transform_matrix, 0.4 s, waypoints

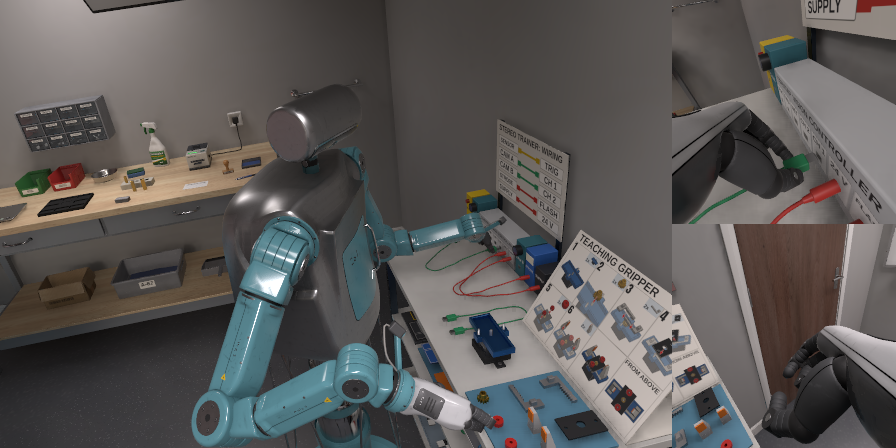R 399 -360 262, 39 60 -70, 84 -54 0, 12, tips 17 28 106, 18 66 108, 6 43 74. L 421 531 47, 45 23 -86, 45 -89 -1, 4, tips 16 -34 124, 16 -60 125, 7 -45 63. Base. Camera 425 -960 933, -30 84 -45, 95 28 -13
right matrix: 0.376 0.840 0.391 0.399 0.588 -0.542 0.600 -0.360 0.717 0.004 -0.697 0.262; gripper: 0.012; thumb: 0.017 0.028 0.106; index: 0.018 0.066 0.108; middle: 0.006 0.043 0.074
left matrix: 0.772 0.450 0.448 0.421 0.385 -0.893 0.233 0.531 0.505 -0.008 -0.863 0.047; gripper: 0.004; thumb: 0.016 -0.034 0.124; index: 0.016 -0.060 0.125; middle: 0.007 -0.045 0.063
base: 0.000 0.000 0.000

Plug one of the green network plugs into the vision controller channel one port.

right matrix: 0.376 0.840 0.391 0.399 0.587 -0.542 0.601 -0.361 0.717 0.004 -0.697 0.262; thumb: 0.017 0.027 0.106; middle: 0.006 0.044 0.074
left matrix: 0.774 0.445 0.450 0.430 0.378 -0.896 0.235 0.535 0.508 -0.012 -0.861 0.047; gripper: 0.000; thumb: 0.016 -0.046 0.120; index: 0.018 -0.048 0.121
